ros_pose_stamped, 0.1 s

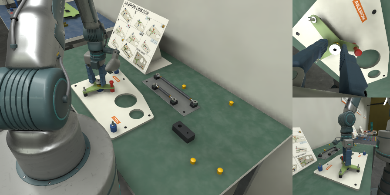R 374 412 54, 0 0 -100, 57 -82 0, 38. Base. Camera -3 -411 684, 47 61 -64, 79 -62 -1
pose: {position: {x: 0.3737, y: 0.4121, z: 0.0535}, orientation: {x: 0.954, y: 0.299, z: -0.001, w: 0.000}}
gripper: {position: 0.0382}
base: {forward: 0.0000, left: 0.0000, turn_left: 0.000}

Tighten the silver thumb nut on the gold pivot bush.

pose: {position: {x: 0.3726, y: 0.4120, z: 0.0531}, orientation: {x: 0.954, y: 0.300, z: 0.002, w: -0.002}}
gripper: {position: 0.0002}
base: {forward: 0.0000, left: -0.0002, turn_left: 0.000}
